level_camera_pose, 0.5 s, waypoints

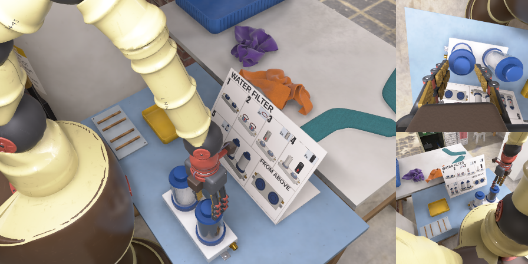R -31 909 472, 0 100 0, -72 0 69, 60. Camera 1134, -5 79 61, 100 6 0
R492727368500600500428500569060

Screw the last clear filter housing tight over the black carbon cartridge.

R492708368500600500428500569060
